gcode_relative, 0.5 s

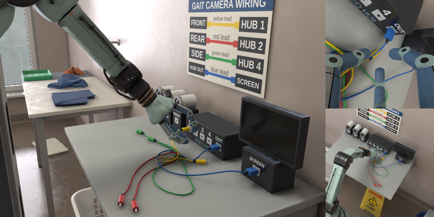R 637 -69 84, 62 -35 -70, -4 -91 42, 35, tips 0 -26 147, 22 13 146, -22 13 147. Base. Camera 166 -791 427, 45 84 -29, 88 -47 0

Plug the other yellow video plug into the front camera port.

G91 G1 X-7.1 Y-18.9 Z-14.8 A0.1 B5.6 C-6.0 S34.3
